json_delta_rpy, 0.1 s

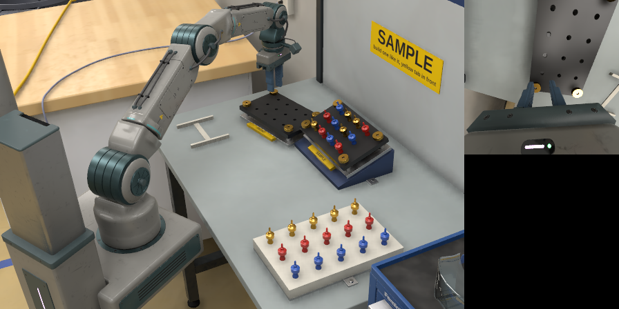R 745 43 890, -1 0 -100, -100 6 1, 30. Base. Camera -668 -939 1782, 64 53 -55, 60 -80 -7

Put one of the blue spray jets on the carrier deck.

{"arm": {"position": {"x": -19.3, "y": -18.9, "z": 5.6}}}
